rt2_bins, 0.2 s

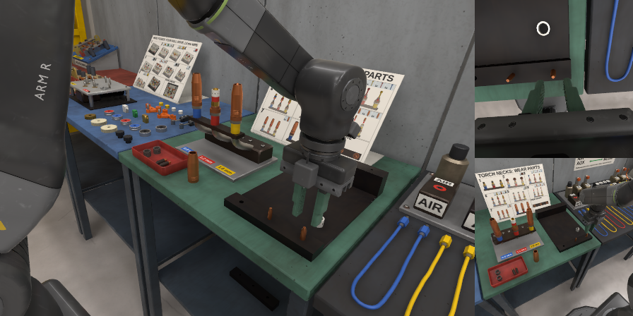R 477 -204 75, 0 0 -100, -13 -99 0, 29. Base. Camera 56 -346 390, 73 52 -45, 60 -80 5

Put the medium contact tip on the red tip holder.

0 130 129 116 128 128 128 189 128 128 128
